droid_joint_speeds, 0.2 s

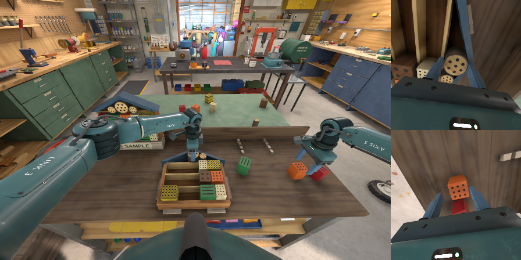R joints 66 67 -79 78 -97 77 -82, 472 -468 93, 0 0 -100, 100 5 0, 64. L joints 79 4 -98 56 -94 76 -36, 546 12 78, 0 -1 -100, 100 2 0, 55. Torso joints 469. Base. Head 0 40. Camera 114 0 586, 77 0 -64, 0 -100 0

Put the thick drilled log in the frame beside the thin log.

[-0.08, -0.12, -0.02, -0.21, -0.01, -0.12, -0.12, 0.42, 0.01, 0.00, -0.01, 0.01, -0.01, 0.01, 0.02, 0.36, 0.000, 0.000, 0.000, 0.00, 0.00, 0.00]
